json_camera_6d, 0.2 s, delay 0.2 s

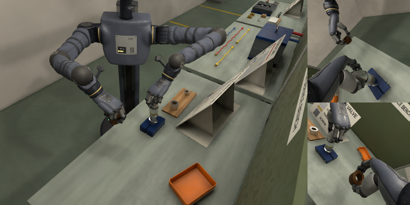R -163 65 871, -5 75 66, 95 23 -19, 34, tips 15 21 124, 24 70 125, 6 69 125, -10 43 56, -22 42 51. L 3 1 1003, -5 75 66, 74 -41 52, 29, tips 15 -25 124, 23 -68 125, 6 -68 125, -10 -41 57, -22 -42 51. Base. Camera 838, 5 -75 -66
{"right": {"position": [-0.163, 0.065, 0.871], "rotation": [0.299, -0.619, 0.726, 0.953, 0.234, -0.193], "gripper": 0.034, "thumb": [0.015, 0.021, 0.124], "index": [0.024, 0.070, 0.125], "middle": [0.006, 0.069, 0.125], "ring": [-0.010, 0.043, 0.056], "little": [-0.022, 0.042, 0.051]}, "left": {"position": [0.003, 0.001, 1.003], "rotation": [-0.667, -0.522, 0.533, 0.743, -0.414, 0.525], "gripper": 0.029, "thumb": [0.015, -0.025, 0.124], "index": [0.023, -0.068, 0.125], "middle": [0.006, -0.068, 0.125], "ring": [-0.010, -0.041, 0.057], "little": [-0.022, -0.042, 0.051]}, "base": [0.000, 0.000, 0.000]}

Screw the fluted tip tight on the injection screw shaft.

{"right": {"position": [-0.164, 0.064, 0.871], "rotation": [0.299, -0.620, 0.725, 0.953, 0.234, -0.193], "gripper": 0.019, "thumb": [0.017, 0.051, 0.114], "index": [0.021, 0.054, 0.120], "middle": [0.006, 0.055, 0.119], "ring": [-0.010, 0.043, 0.055], "little": [-0.021, 0.041, 0.051]}, "left": {"position": [0.002, 0.001, 1.003], "rotation": [0.012, -0.661, 0.750, 0.999, 0.046, 0.025], "gripper": 0.014, "thumb": [0.016, -0.048, 0.117], "index": [0.023, -0.057, 0.122], "middle": [0.006, -0.059, 0.121], "ring": [-0.010, -0.042, 0.056], "little": [-0.021, -0.041, 0.051]}, "base": [0.000, 0.000, 0.000]}
